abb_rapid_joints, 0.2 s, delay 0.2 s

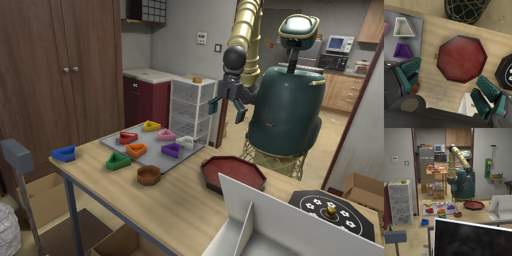R joints 164 0 21 109 -7 -56 24, 634 -45 256, 0 0 -100, 0 100 0, 112. Torso joints 530. Camera 1378 352 565, -73 -55 -40, -63 77 9
MoveAbsJ [163.6,0.0,20.6,108.9,-6.9,-55.9,23.7], vmax, fine, tool0;
g_MoveTo 111.9;
Set_torso [530.0];

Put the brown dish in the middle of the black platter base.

MoveAbsJ [163.3,0.2,20.3,108.5,-7.1,-56.0,23.4], vmax, fine, tool0;
g_MoveTo 105.9;
